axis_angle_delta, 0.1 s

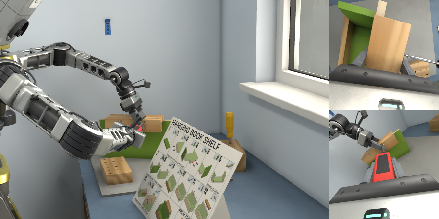R 460 -77 184, 52 84 -16, 74 -54 -41, 42. L 564 94 160, 35 -23 -91, -57 -82 -1, 76. Base. Camera -93 -1554 613, 41 89 -22, 91 -42 -3

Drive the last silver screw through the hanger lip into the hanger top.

right position: 0.3 0.9 0.3; rotation: 0.93 -0.01 0.36 1.3; gripper: 3.2
left position: -0.8 -1.3 -0.1; rotation: -0.37 0.33 -0.87 2.2; gripper: 3.6
base: 0.0 0.0 0.0
